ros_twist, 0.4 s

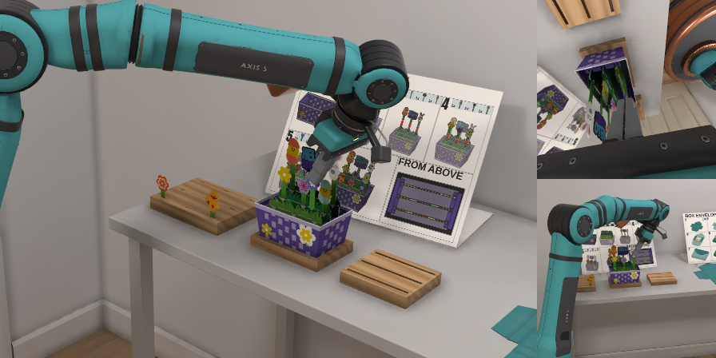R 385 -565 168, 19 44 -88, -92 39 0, 0. Camera -977 -875 735, 89 26 -38, 29 -96 3

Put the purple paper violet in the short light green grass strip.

twist: {linear: {x: 0.005, y: -0.006, z: -0.011}, angular: {x: 0.00, y: 0.00, z: 0.00}}
gripper: {position: 0.000}
